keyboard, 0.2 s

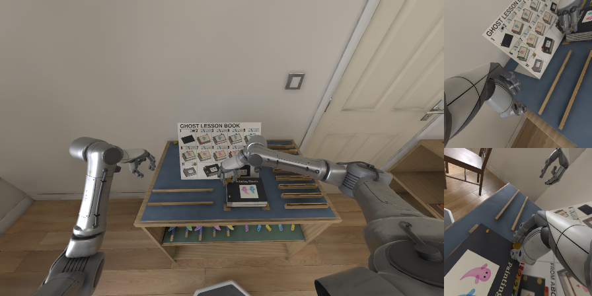R 34 596 432, 0 100 0, -100 0 -1, 16, tips 16 33 134, 26 62 135, 7 68 135, -11 47 60. L -334 511 421, 0 100 0, -51 0 -86, 33, tips 15 -26 134, 26 -75 135, 7 -75 136, -11 -43 71. Base. Head -12 41. Camera 1465, 0 66 75, 100 0 0

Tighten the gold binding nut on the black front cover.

R> a1 e8 x15
